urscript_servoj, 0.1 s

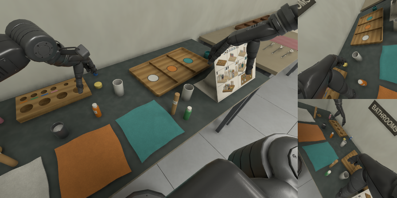R joints 100 111 -64 113 115 -87 -20, 260 -469 343, 0 0 -100, 88 48 0, 96, tips 15 -12 123, 21 106 124, 4 106 125, -13 107 122, -28 104 102. L joints 96 15 -84 83 75 -65 31, 539 -58 253, 0 0 -100, -76 65 0, 96, tips 15 12 123, 21 -106 124, 4 -106 125, -13 -107 122, -28 -104 102. Torso joints 300. Base. Head -32 46. Camera 75 -42 590, 57 -37 -74, -52 -85 2
servoj([1.7480, 1.9344, -1.1162, 1.9776, 2.0143, -1.5235, -0.3444]) # right
rq_move(0) # right
set_thumb([0.015, -0.012, 0.123]) # right
set_index([0.021, 0.106, 0.124]) # right
set_middle([0.004, 0.106, 0.125]) # right
set_ring([-0.013, 0.107, 0.122]) # right
set_little([-0.028, 0.104, 0.102]) # right
servoj([1.6779, 0.2683, -1.4577, 1.4487, 1.3140, -1.1413, 0.5342]) # left
rq_move(0) # left
set_thumb([0.015, 0.012, 0.123]) # left
set_index([0.021, -0.106, 0.124]) # left
set_middle([0.004, -0.106, 0.125]) # left
set_ring([-0.013, -0.107, 0.122]) # left
set_little([-0.028, -0.104, 0.102]) # left
set_torso([0.300])
set_base([0.000, 0.000, 0.0000])
set_head([-0.5512, 0.8002])

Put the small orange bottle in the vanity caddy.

servoj([1.7474, 1.9348, -1.1197, 1.9727, 2.0145, -1.5219, -0.3496]) # right
servoj([1.6783, 0.2629, -1.4587, 1.4430, 1.3139, -1.1420, 0.5332]) # left
set_base([-0.018, 0.037, 0.0277])
set_head([-0.5500, 0.8003])
